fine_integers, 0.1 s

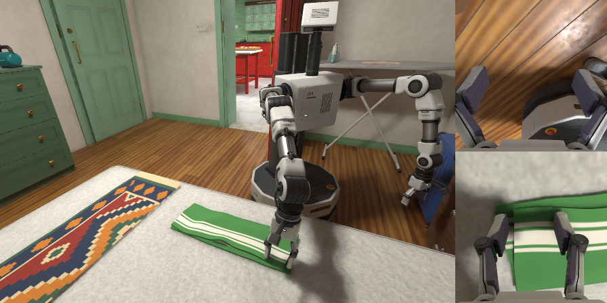R 703 -548 542, 10 -19 -98, -75 -66 5, 55. L 563 248 407, 0 0 -100, 0 -100 0, 96. Camera 1101 -828 1122, -85 29 -45, 33 94 -3
70267,-54826,54188,27360,-12355,2515,5459,56343,24803,40699,-31387,-1,1,9599

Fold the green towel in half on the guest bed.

70183,-54777,53335,27369,-12364,2568,5457,56335,24813,40699,-31384,-9,13,9600
